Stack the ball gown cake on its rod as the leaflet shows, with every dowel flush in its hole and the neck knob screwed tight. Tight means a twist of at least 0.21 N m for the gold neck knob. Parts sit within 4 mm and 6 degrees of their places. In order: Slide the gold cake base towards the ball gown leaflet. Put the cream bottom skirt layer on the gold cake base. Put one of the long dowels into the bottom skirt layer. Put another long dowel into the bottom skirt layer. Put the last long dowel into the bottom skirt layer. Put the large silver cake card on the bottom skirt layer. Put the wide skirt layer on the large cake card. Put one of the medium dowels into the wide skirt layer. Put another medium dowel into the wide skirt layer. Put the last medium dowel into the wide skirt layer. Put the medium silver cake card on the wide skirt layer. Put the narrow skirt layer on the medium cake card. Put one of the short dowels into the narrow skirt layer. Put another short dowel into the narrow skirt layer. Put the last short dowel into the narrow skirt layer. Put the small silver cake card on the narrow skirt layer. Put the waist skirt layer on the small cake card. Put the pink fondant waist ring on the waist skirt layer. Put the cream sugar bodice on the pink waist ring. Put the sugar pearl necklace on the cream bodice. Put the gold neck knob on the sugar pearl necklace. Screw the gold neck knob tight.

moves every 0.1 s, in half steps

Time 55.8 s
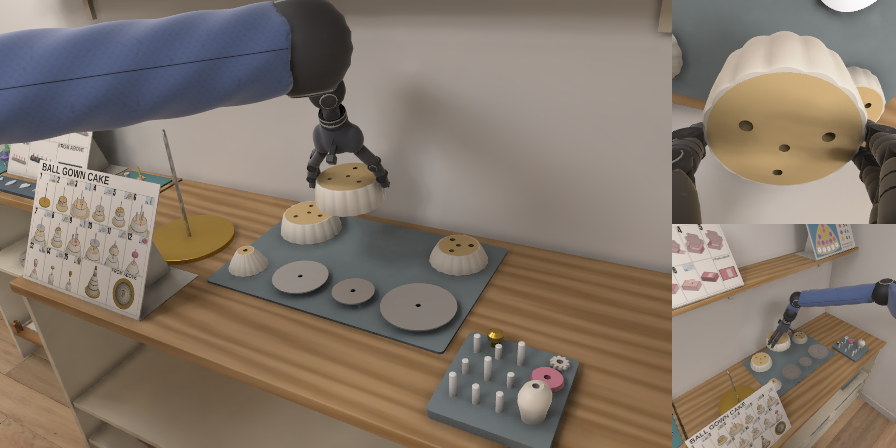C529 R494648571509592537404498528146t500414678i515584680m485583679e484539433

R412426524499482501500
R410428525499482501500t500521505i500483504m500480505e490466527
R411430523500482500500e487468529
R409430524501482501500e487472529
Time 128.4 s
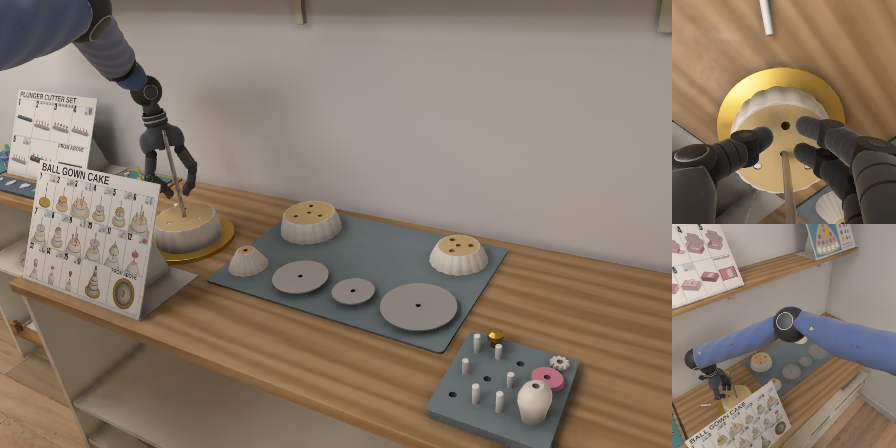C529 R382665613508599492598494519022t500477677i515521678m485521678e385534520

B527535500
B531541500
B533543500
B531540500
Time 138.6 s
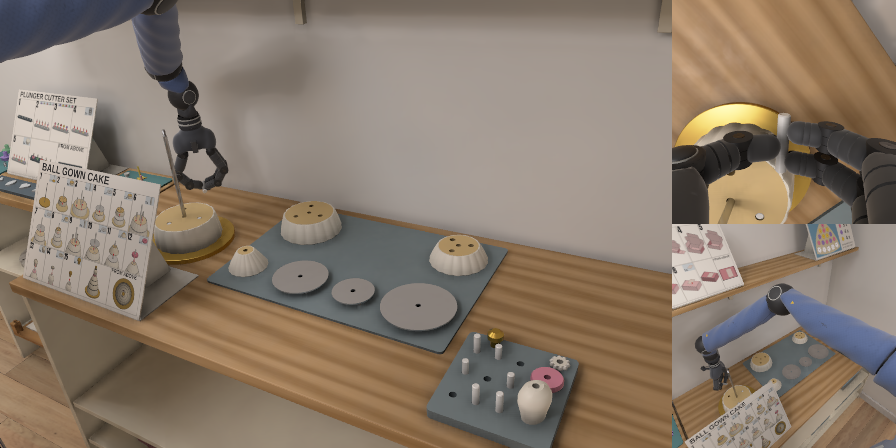C529 R399673626500600501598500520004t500485658i515512660m485512660e414527534

R590490441497514500500e571500453
R590492441499512499500
R590492441500512500500
R590492441500514500500
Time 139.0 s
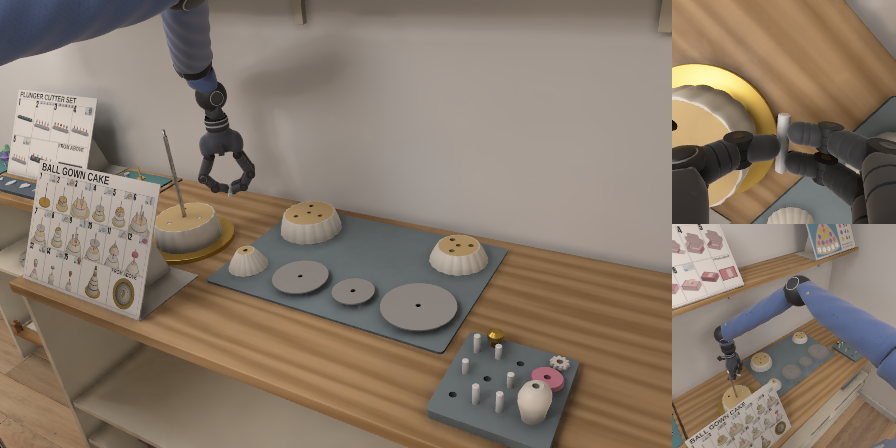C529 R419671613500600501599500510004t500485658i515512660m485512660e431525522

R590492441497514500500
R590494441497512500500
R590496441500512500500
R590498441500514500500
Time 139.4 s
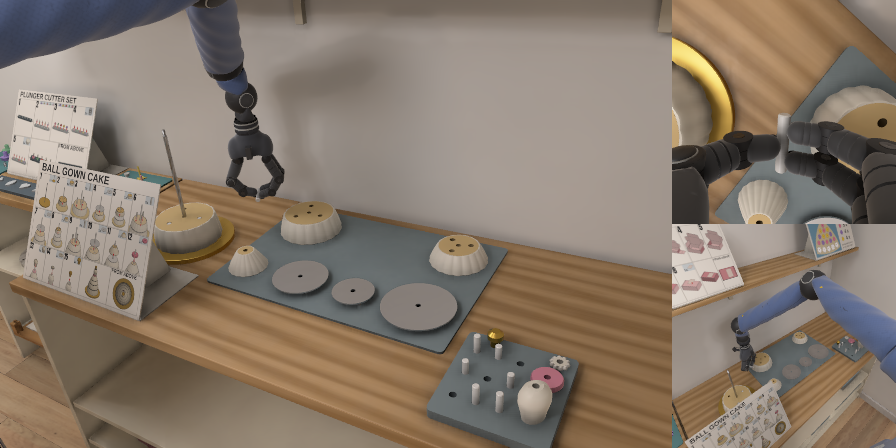C529 R437671602500600500600500502004t500485658i515512660m485512660e443523509

R589500439500514500500
R587502441499514499500
R581504446499514499500
R571506453500514500500
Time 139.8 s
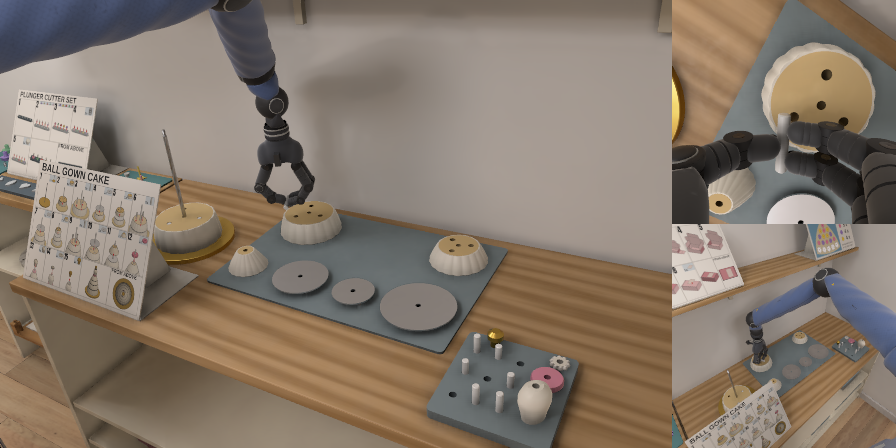C529 R456672590500600500600500492004t500485658i515512660m485512660e453523498

R559510460500510500500
R547516468
R529518481
R516518488
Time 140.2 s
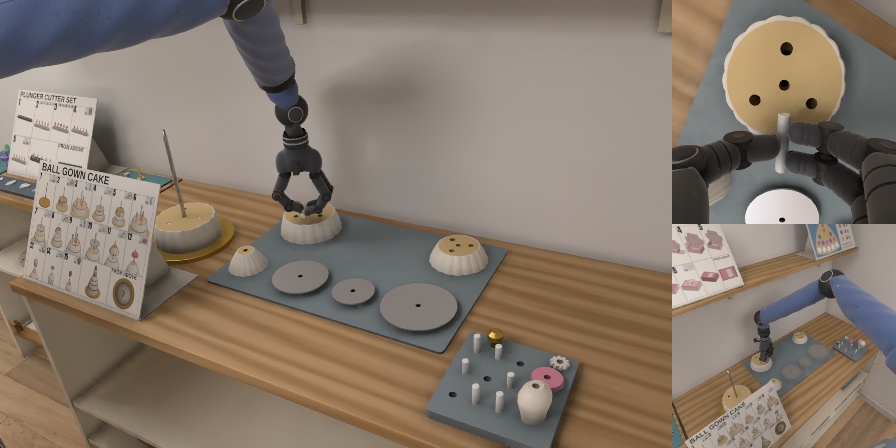C529 R467676583499600500599501487004t500485658i515512660m485512660e457526492

R506510494
hold
R496496499
hold
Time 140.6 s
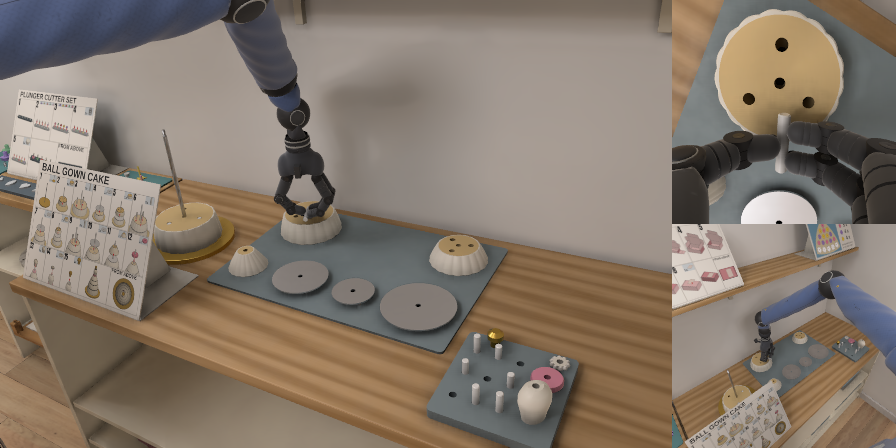C529 R468678582500600500599500487004t500485658i515512660m485512660e458527492

hold
hold
R496496501
R494496503
hold
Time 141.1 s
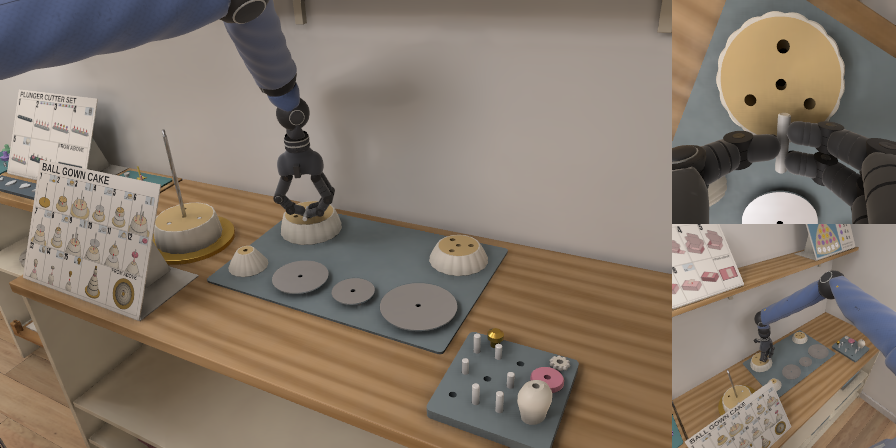C529 R468677583500600500599500487004t500485658i515512660m485512660e457527492

R497496500
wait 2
R493506496
R489516494
R489520494
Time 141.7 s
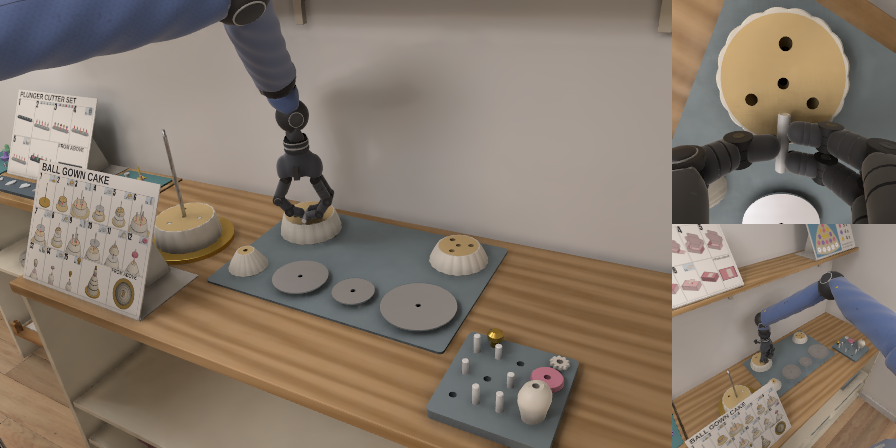C529 R467679582500600500599500487004t500485658i515512660m485512660e457528493

R493516496
R497512497
R497508500
R497504500
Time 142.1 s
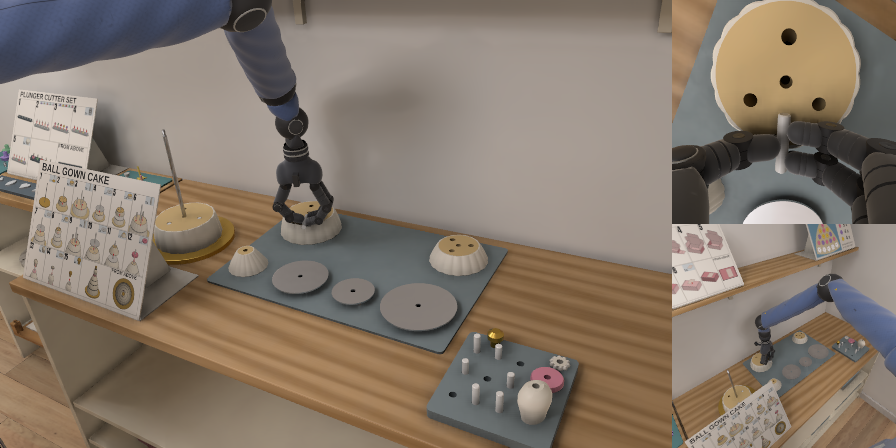C529 R467683582500600500599500487004t500485658i515512660m485512660e457530493

hold
Ri500498499m500498500
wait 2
Rt500501500i500499500m500499500
Rt500499500i500501500m500501500
Rt500498500i500502500m500503500
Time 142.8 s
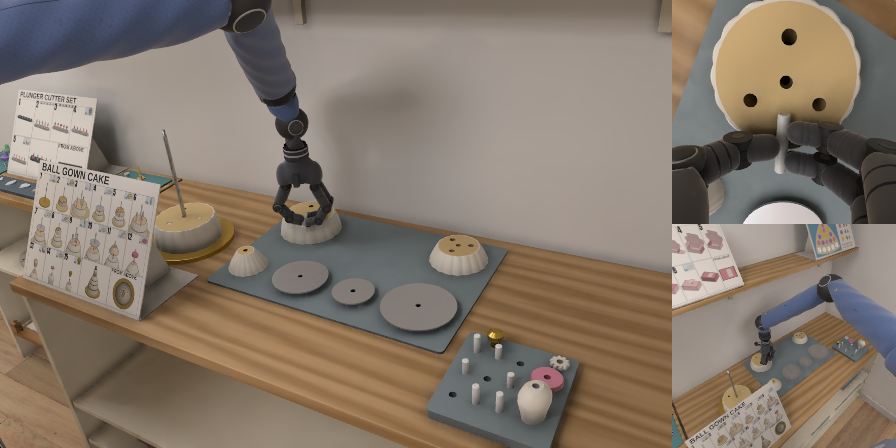C529 R467683582500600500599500487005t500485658i515512659m485512660e457531493

Rt500496500i500504500m500504500
Rt500495500i500505500m500505500
Rt500490500i500510500m500510500
Rt500493500
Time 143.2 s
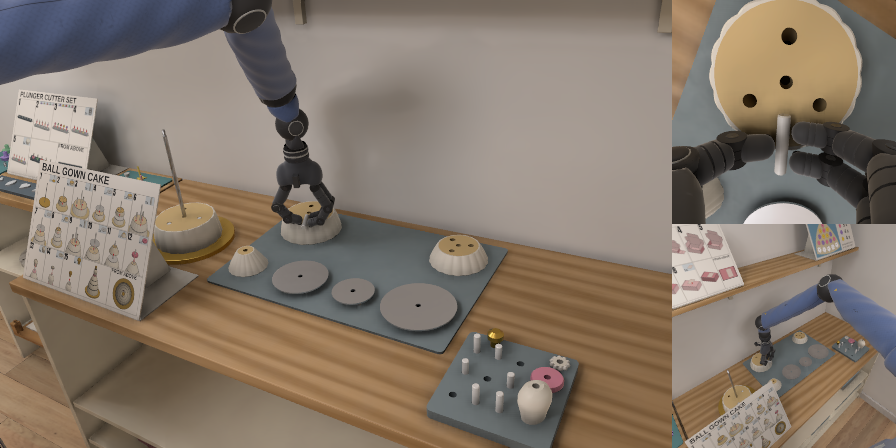C529 R467683582500600500599500487017t500478658i515518659m485518660e457531493

hold
hold
hold
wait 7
R497494500
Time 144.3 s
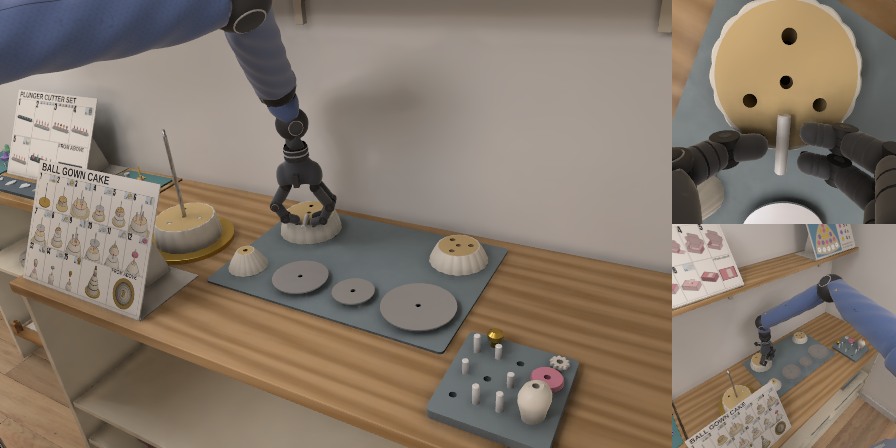C529 R467683582500600500599500487027t500474658i515523659m485524660e457531493

R497484500
R496472499
R497462497
R497462497
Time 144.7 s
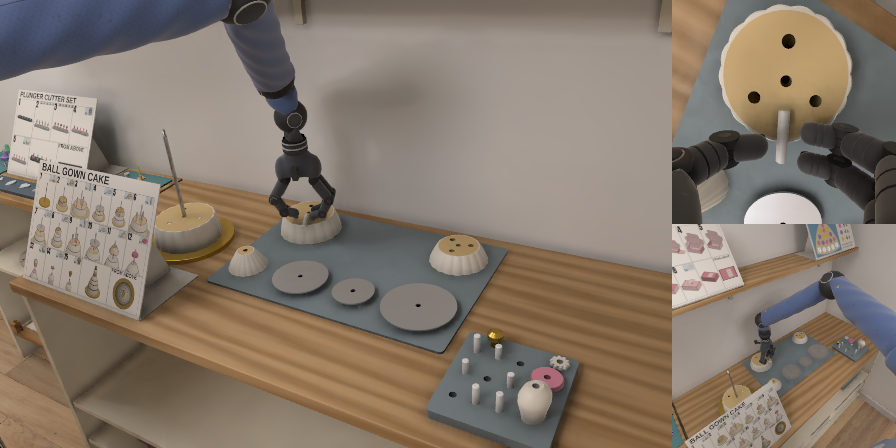C529 R466679582500600500599500487027t500474658i515523659m485524660e458527492

R497474500
hold
hold
hold
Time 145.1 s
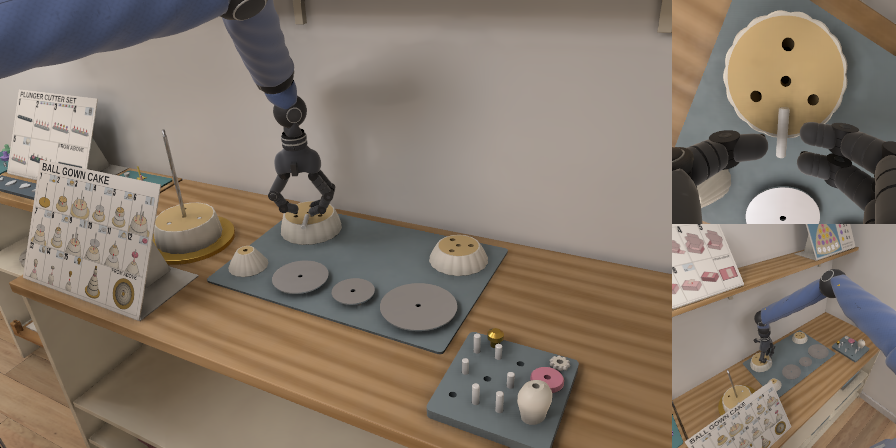C529 R467676582500600500599500487027t500474658i515523659m485524660e458526491

Rt500500501i500501501m500501501
R497496497t500488508i500513508m500512508
Rt500458514i500543515m500543515
Rt500433507i500574507m500573507
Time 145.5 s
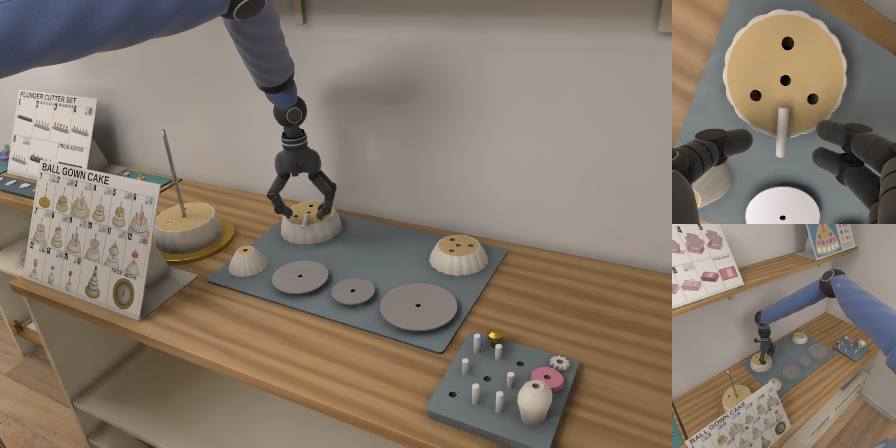C529 R467676582500600500599500487083t500446671i515552673m485552674e458525491

Rt500425489i500577491m500577491
Rt500449484i500551485m500551485
Ri500523488m500524488
Rt500492495
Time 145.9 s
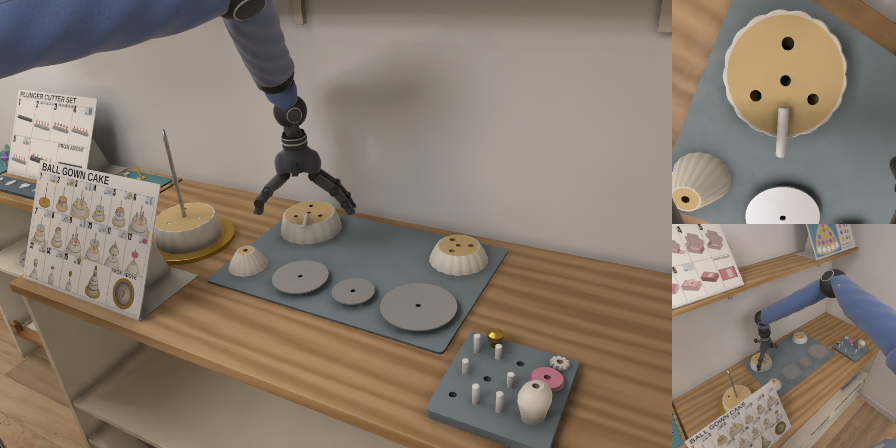C529 R467676582500600500599500487152t500383658i515617661m485617661e458525491

hold
R496492499500502500500t500503504i500495503m500495503
R496472496503504503500t500512511i500487509m500487509
R497452491507506507500t500512511i500487509
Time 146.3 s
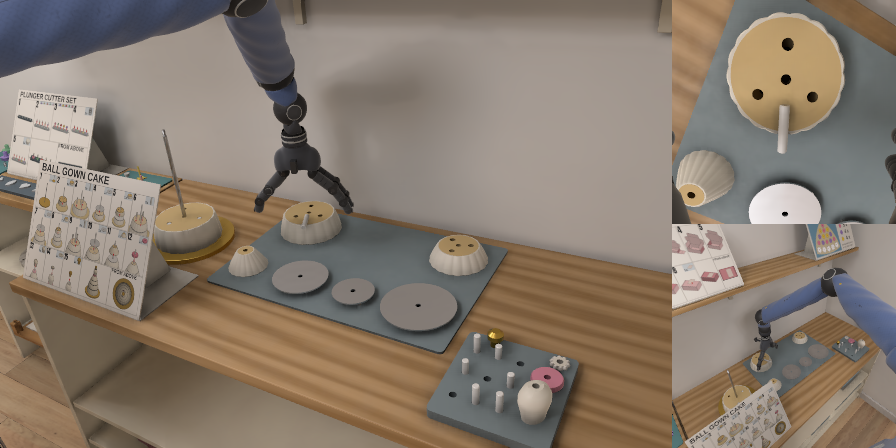C529 R466674582499600501599501486152t500386661i515612664m485613664e459524490

R500452486514510514500t500514510m500491506
R499466482519514523500t500515509i500487508m500488507
R500480477522518526500t500515509i500488508m500486509
R499488479525518523500t500510505i500488506m500488507
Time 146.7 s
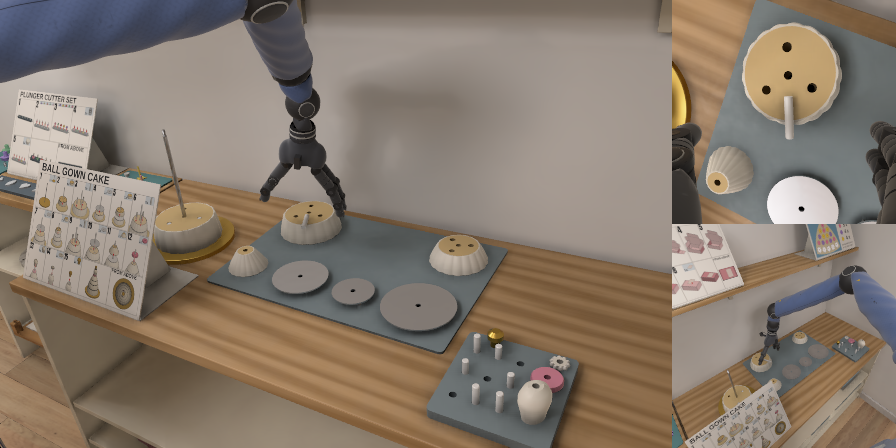C529 R466666578485597516595519476152t500406675i515595676m485596675e469524472

R496492479527518522500t500508502i500488503m500489504
R496496476527518522500t500507501i500489502m500488502
R496500476529518519500t500503500i500487500m500489501
R496502476531518517500t500502500i500488500m500488500
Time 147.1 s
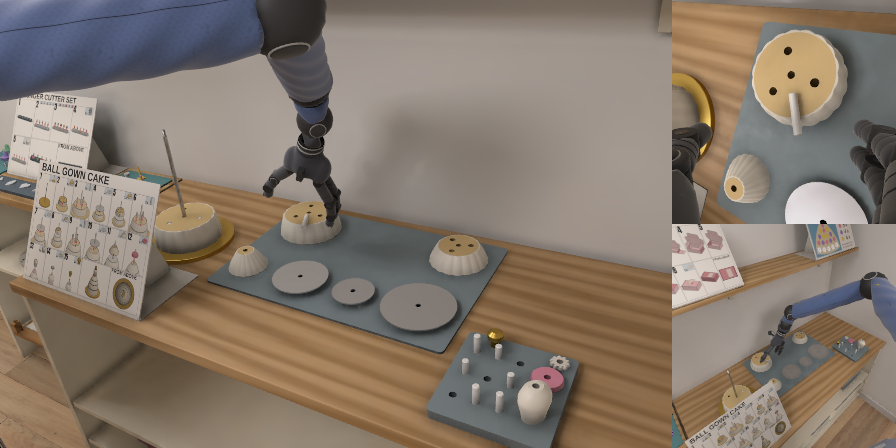C529 R466666574475590537588537469144t500414677i515578678m485581678e477531449

R496504473532518516500t500507500i500489500m500488500
R496504473532518516500t500510500i500488500m500489500e516554396
R495506474532520513500t500510500i500488500m500488500e510554401
R493508476534520512500t500509500i500488500m500488500e504556404
